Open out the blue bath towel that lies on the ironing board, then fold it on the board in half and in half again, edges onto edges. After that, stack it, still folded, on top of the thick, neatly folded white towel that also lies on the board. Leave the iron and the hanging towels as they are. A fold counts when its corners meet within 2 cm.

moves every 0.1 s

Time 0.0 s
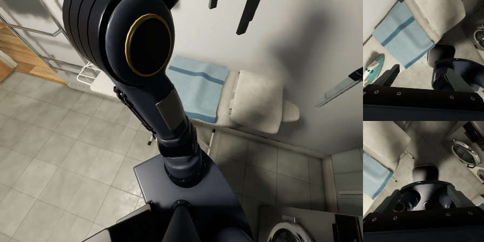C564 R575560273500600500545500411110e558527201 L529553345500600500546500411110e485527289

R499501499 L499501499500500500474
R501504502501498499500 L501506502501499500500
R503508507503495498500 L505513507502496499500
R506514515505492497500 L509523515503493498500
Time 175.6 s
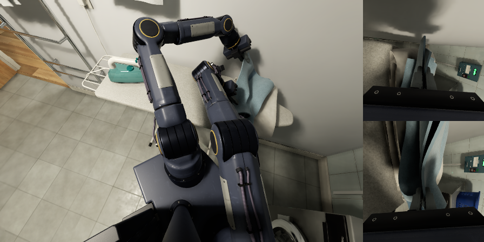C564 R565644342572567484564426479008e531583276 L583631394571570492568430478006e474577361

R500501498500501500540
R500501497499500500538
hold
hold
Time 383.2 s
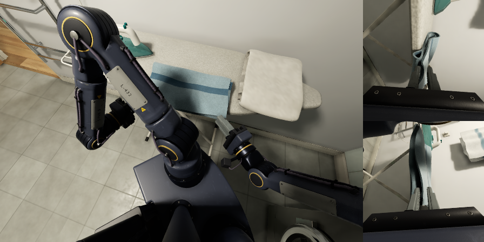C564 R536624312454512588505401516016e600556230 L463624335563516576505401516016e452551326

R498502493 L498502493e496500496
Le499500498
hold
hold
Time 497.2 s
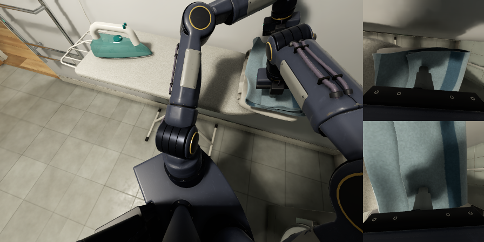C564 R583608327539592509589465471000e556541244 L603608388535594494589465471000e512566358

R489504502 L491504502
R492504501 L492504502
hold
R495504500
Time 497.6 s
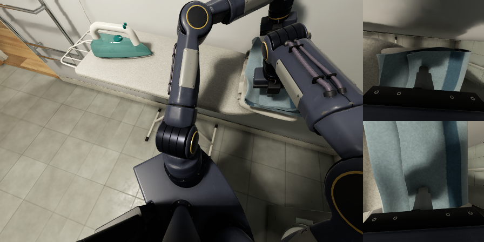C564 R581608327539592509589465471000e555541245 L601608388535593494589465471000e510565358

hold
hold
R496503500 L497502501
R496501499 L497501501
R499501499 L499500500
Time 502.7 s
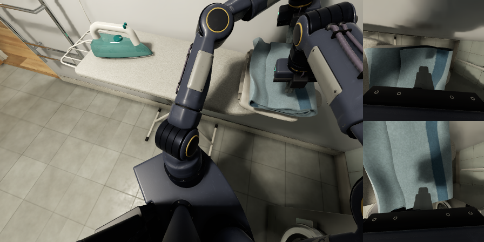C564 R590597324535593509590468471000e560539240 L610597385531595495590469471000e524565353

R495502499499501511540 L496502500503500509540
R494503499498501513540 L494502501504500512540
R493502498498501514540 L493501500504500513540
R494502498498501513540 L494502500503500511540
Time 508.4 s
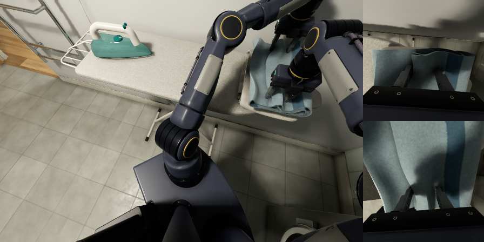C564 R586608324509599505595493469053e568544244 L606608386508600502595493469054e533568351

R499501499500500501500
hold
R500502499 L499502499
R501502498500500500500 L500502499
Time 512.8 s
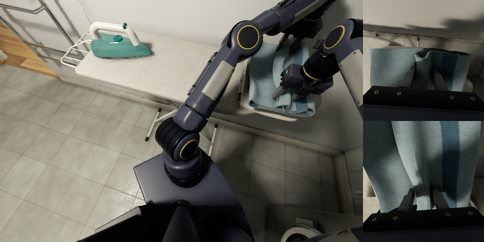C564 R590607323500600508595502469039e573544241 L610608385500600505595502469037e544571346

R499502499 L498501499500500501497
R499501499500500500497 L498501498500500501500
L499501498500500500497
R498501499500500500497
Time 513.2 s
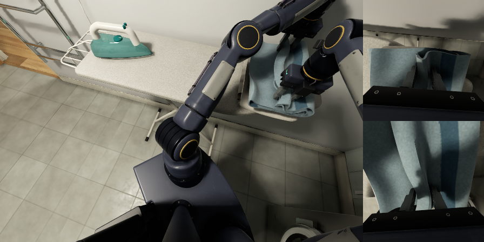C564 R590607323500600507595502469036e573545242 L610608385500600504595502469032e544571346

L498502499501500501497
R498501499500500500497 L498501499501500501500
L498501499500500500497
R499502499500500500497 L498501499500500500500
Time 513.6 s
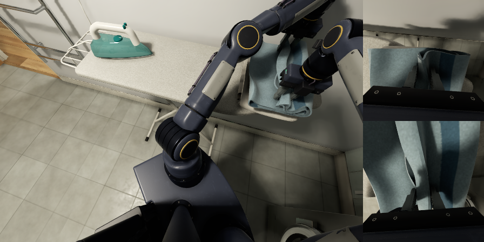C564 R589607323501600507595502469031e573545242 L610608385500600504595502469027e544571346

L499501499500500501497
R499501499501500501497
L499502498501500500497
R499501499500500500497
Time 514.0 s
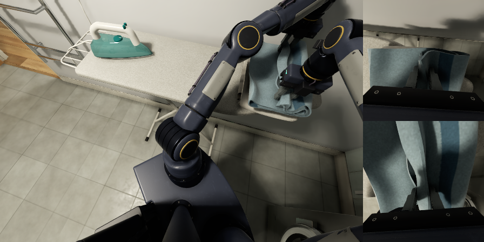C564 R589607323500600507595502469028e573545242 L610608385499600505595502469022e544571346

L498501499500500500497
R499501499500500500497
L499501498500500501497
R499501499500500500497
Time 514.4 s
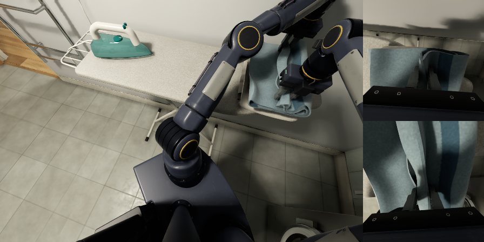C564 R589607323501600507595502469027e573545242 L610608385499600504595502469019e545571345

L498501499501500500497
hold
L498501499500500500497
hold
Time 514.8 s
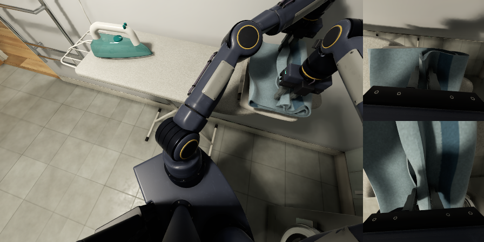C564 R589607323501600507595501469027e572545242 L610608385500600504595502469016e544571346

L499501498500500501497
hold
R500501498 L499501499501500500497
R500501498501500501500 L499502498
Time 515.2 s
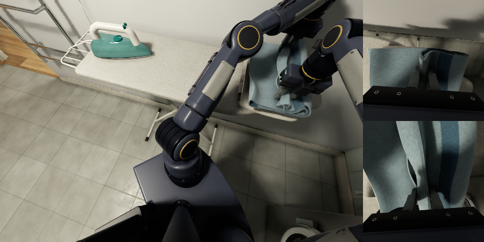C564 R589607323501600507595501469027e573545242 L610608385500600504595502469015e544571346

R501502498 L500501498500500500497
R502502498 L501501498500500501500
R502501498500500500497 L501502498501500501497
R502501498 L501502498
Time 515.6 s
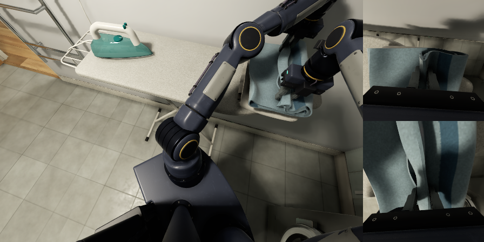C564 R590607323500600507595502469027e573545242 L610608385499600505595502470015e546571345

R502502498 L501501498500500500497
R502502498 L502502497
R502501498 L502502497
R502501498 L502501497
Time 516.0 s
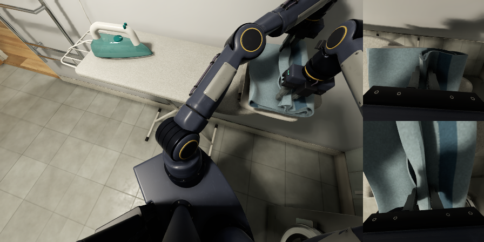C564 R591607323500600507595502469027e574545241 L611608385499600504595502470015e547572344

R502501498 L503501497
R502501498
R502502498 L502502497
R502502498500500501500 L502501497501500501500
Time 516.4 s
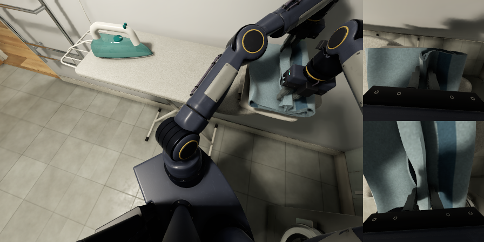C564 R591608322500600507595503469027e574545241 L612608385498600504595503470014e548572344

R502501497 L503501497
R503501497 L503502497500501500500
R503502498500500499500 L502502497500501499500
R502502498 L502502497500500499500
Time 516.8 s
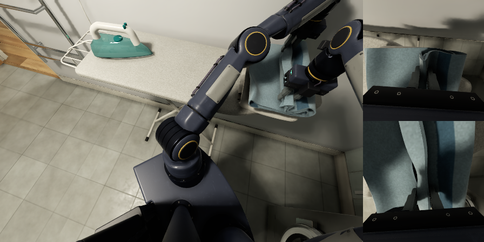C564 R592607322499600507595503469027e575545241 L612608384498600505595503469014e550573342

R502502498 L502501497
R503502497 L503502497
hold
R502502497 L502502497
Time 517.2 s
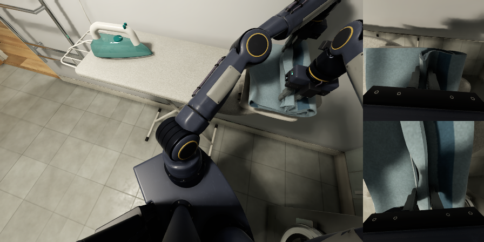C564 R593607322499600508595503469027e575545241 L613608384498600505595503469014e551574342

R502502498 L502501497
R503502497 L503501497
R503502497500500500500 L503502497
L502502496500500501500
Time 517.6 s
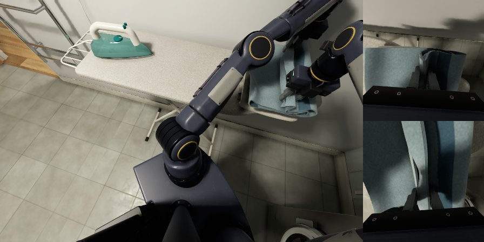C564 R594607322499600508595503469027e575545241 L614608384498600505595503469014e553575340

R502502498500500500500
L502502497
L501502497501500500497
hold
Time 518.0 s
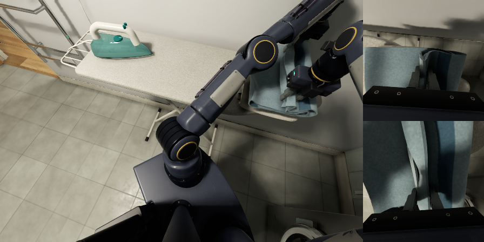C564 R594607322499600508595504469027e575545241 L614608384497600505595504470014e556576338

hold
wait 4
R501502498500500500493
hold
hold
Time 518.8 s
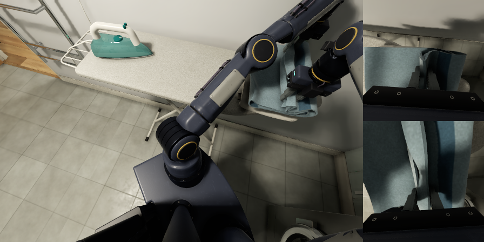C564 R594607322498600508595504469027e576545241 L614608384497600505595504470014e555576339

R501501498500500500504
hold
R500502498500500499504
hold
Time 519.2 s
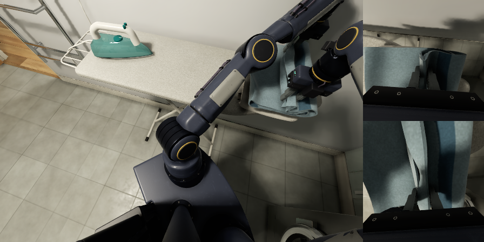C564 R594607321498600508595504469026e576545240 L614608384497600505595504470014e555576339

hold
hold
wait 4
R500499499499500498500 L500499498499500498500
R499496499498500496500 L499496498499500496500
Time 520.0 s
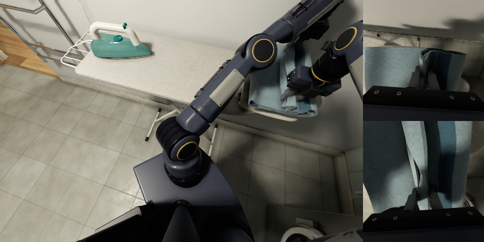C564 R594607322500600508595503469025e575545241 L614607384498600505595503470014e554576339

R496494499 L496494499
R493494500 L493493500500500498500
R492495501 L492495500
R490497502 L489497501
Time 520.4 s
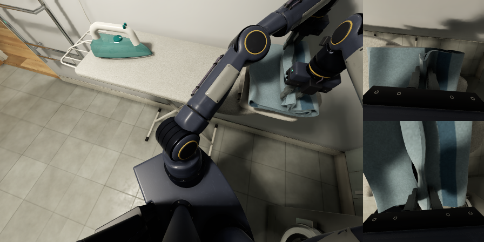C564 R592605322502600506595500469025e573544242 L612605385501600504595500470014e548572343

R489499502 L489499501
R490500501 L489500501
R494501500 L493500500500500500497
hold
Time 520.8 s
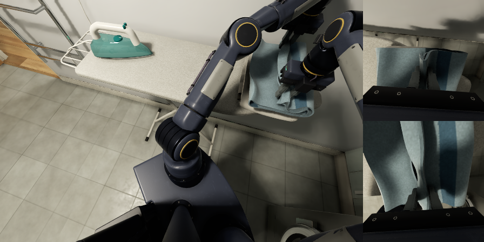C564 R588604323502600506595500469025e571544242 L608604386502600504595500470014e542569346

hold
hold
R499500499
hold
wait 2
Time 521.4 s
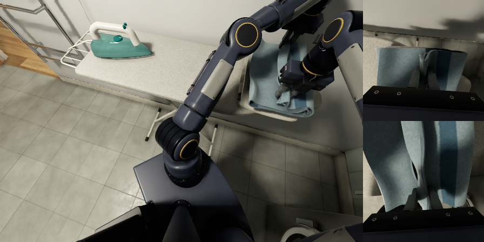C564 R588604323502600506595500469025e571544242 L608604386501600504595500470014e542569346

R495500500 L495500499
R491500501 L490500500
R488500502 L487500502500500500500
R487501503 L487501503
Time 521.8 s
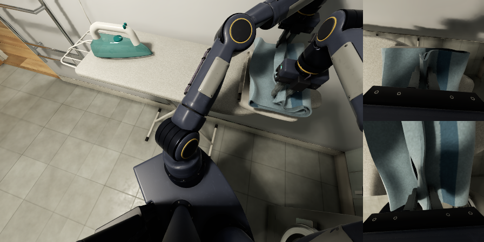C564 R584604324502600506595500469025e570544243 L605604387501600504595500470014e538567348

R485503503 L487502503
R485504503 L489503501
R489504502 L492503501e492502506
R494504500 L495504500e496504505
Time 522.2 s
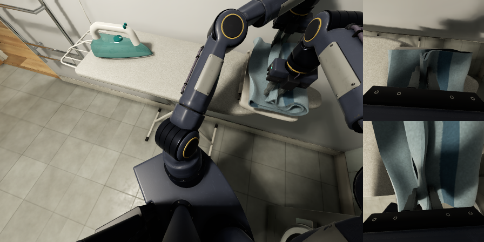C564 R579605326503600506595500469025e568544244 L601605388502600504595500469014e533566350

L497504499
R499502499 L498502498
L499501498
hold
R499501498
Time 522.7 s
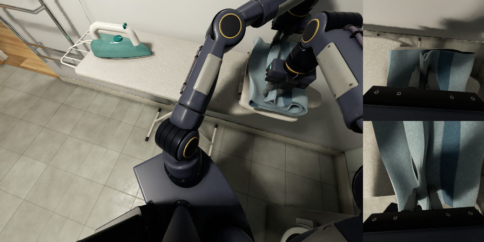C564 R579606326502600506595500469025e568544245 L601606388501600504595500470014e532567351

hold
hold
R497500499501500502500 L498500499501500502500
R495499500502500504500 L497499499501500504500
R495498500502500505500 L496499499502500506500
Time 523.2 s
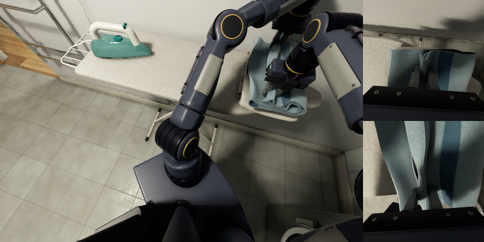C564 R578606326500600507595503469025e568544244 L600606388499600504595503470014e533567350

R495499500502500506500 L496500500502500507500
R495500500502500507500 L496500500502500507500
R496501500502500507500 L497501499502500506500
R497501500 L497501499502500504500
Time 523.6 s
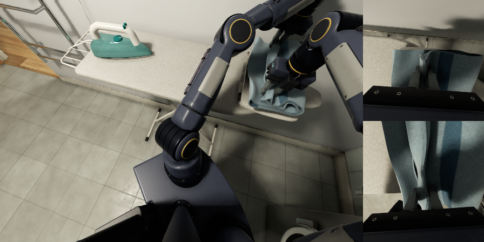C564 R576605327492599510595511470025e571545243 L599606388490599507595511470014e539568348

R498502499 L498501499
hold
hold
hold
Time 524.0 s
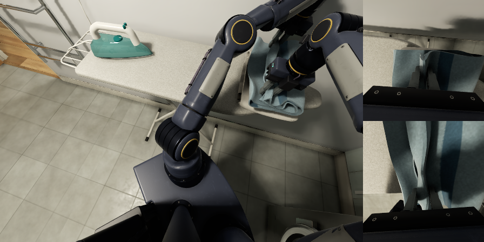C564 R576606327490599510594513470025e571545243 L599606389488599508594514470014e539568348

R500501498501500500517 L499501498500500500518
hold
hold
L499501499
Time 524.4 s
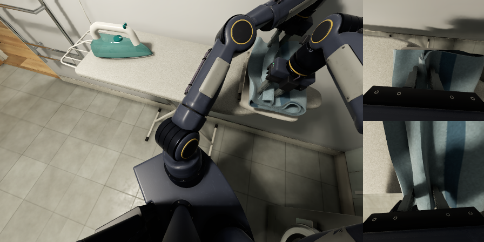C564 R576606327490599511594513470042e571544243 L599606389488599508594513470031e539568348

hold
hold
R499500499500500502500 L498500498501500502500
R497499500501500504500 L496500499502500504500
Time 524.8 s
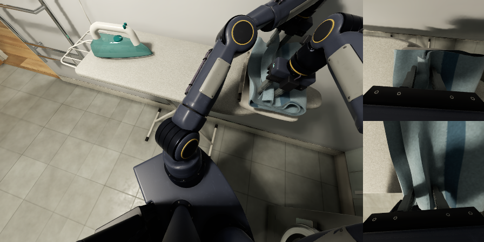C564 R576606327488599511594515470042e572545243 L599606389486599508594516470032e540569347

R496499500502500506500 L495499500502500505500
R495499500502500505500 L494498500502500505500
R496499500501500504500 L496499499501500504500
R497500499 L497500499501500502500
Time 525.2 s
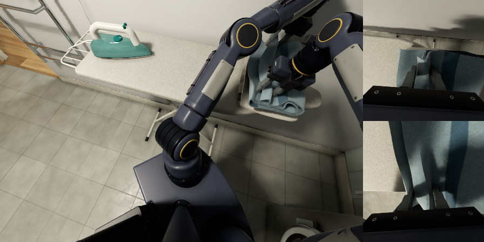C564 R574605328481597513593522470042e573545242 L597605389480597510593522470032e543569346

hold
hold
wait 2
R499500499501500501526 L498500499500500501530
R497500499501500502500 L496500499501500502500
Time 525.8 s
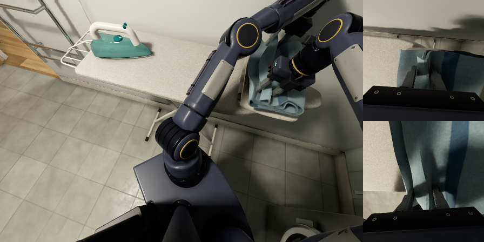C564 R574605328481597513593522470042e574545242 L597605389480597511593522470032e543569346

R495499500501500503500 L494499500501500503500
R493498501501500503500 L492497501501500504500
R494498501501500502500 L492498500501500503500
R496499500 L494500499
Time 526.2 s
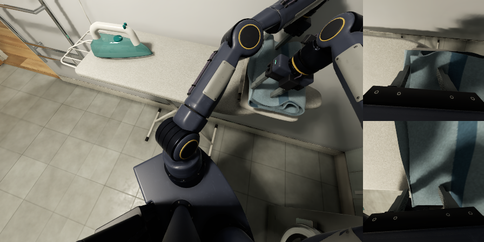C564 R572604329477596515592527470068e574545242 L594604390475596512592527471062e543569345

R497500499 L496500499
hold
hold
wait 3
L498501499
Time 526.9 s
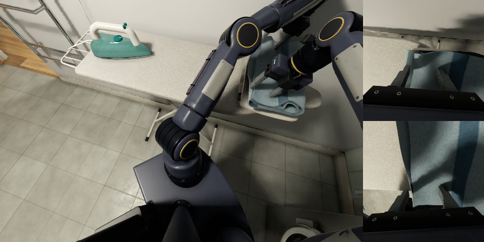C564 R571604329477596515592527470068e574545242 L593604390475596512592527471062e542569345

hold
L498500499
hold
hold
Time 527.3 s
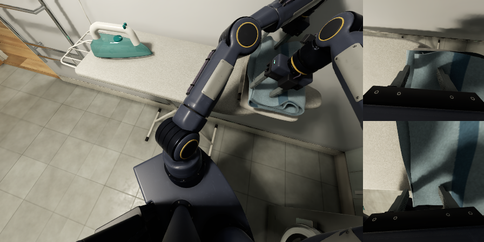C564 R571604329477596515592527470068e574545242 L593604391475596512592527471062e542568346

R498491499
R496480498
R495471492
R494468484
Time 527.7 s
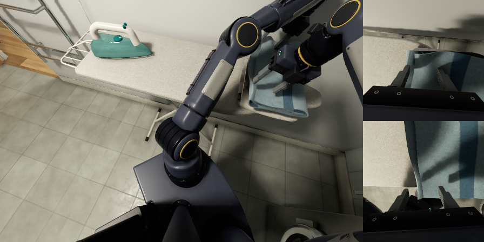C564 R570594327477596515592527471068e572544241 L593604391475596512592527471062e542568346

R493464473
R491463464
R489465460
R488470460
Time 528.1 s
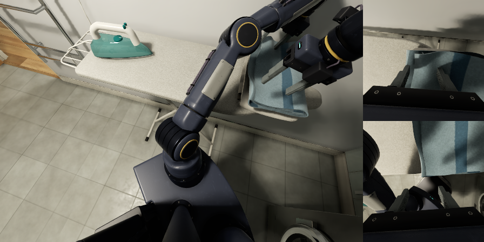C564 R566579312477596515592527470068e570536228 L593604391475596512592527471062e542569346

R490479469
R493487479
R496495489
hold
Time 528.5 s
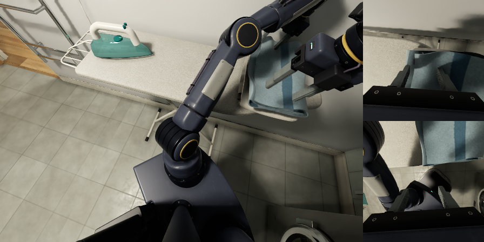C564 R563574305477596515592527470068e568532219 L593604391475596512592527471062e542569346

hold
R500500499
hold
hold
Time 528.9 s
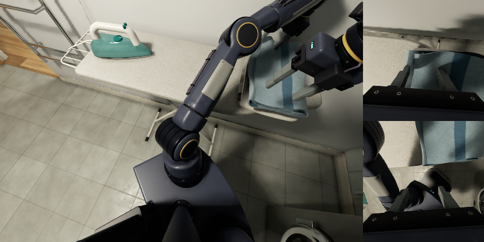C564 R563574305477596515592527470068e568532220 L593604391475596512592527471062e542569346

L498495499
L497488499
L498482498499500496500
L499479498498500493500e499491492
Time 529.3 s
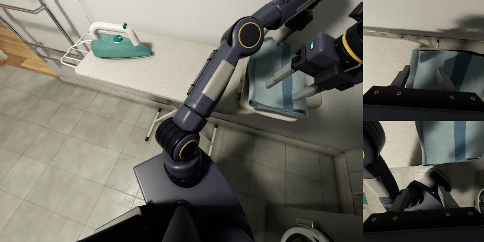C564 R563574305477596515592527470068e568532220 L593598391479597511593524470062e543568344

L498478499497500490500e495489495
L499481498497500490500
L498489498498500494500
hold
